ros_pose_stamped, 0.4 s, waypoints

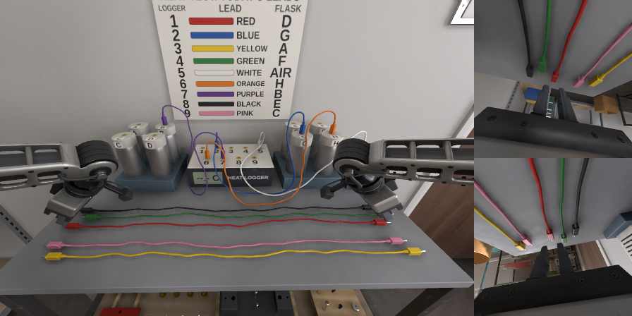R 424 -382 846, -1 -64 -76, 100 -2 0, 18. L 446 394 846, 2 65 -76, -100 2 0, 18. Base. Head -3 31. Camera 130 -4 1193, 85 -4 -52, -4 -100 0
right_pose: {position: {x: 0.4242, y: -0.3823, z: 0.8461}, orientation: {x: 0.670, y: 0.658, z: -0.246, w: 0.239}}
right_gripper: {position: 0.0179}
left_pose: {position: {x: 0.4461, y: 0.3941, z: 0.8457}, orientation: {x: -0.656, y: 0.672, z: 0.240, w: 0.247}}
left_gripper: {position: 0.0179}
base: {forward: 0.0000, left: 0.0000, turn_left: 0.000}
head: {pan: -0.044, tilt: 0.550}

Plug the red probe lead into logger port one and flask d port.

right_pose: {position: {x: 0.4248, y: -0.3785, z: 0.8183}, orientation: {x: 0.676, y: 0.652, z: -0.247, w: 0.237}}
left_pose: {position: {x: 0.4478, y: 0.3918, z: 0.8184}, orientation: {x: -0.657, y: 0.673, z: 0.236, w: 0.244}}
base: {forward: -0.0001, left: 0.0000, turn_left: 0.000}
head: {pan: -0.042, tilt: 0.551}
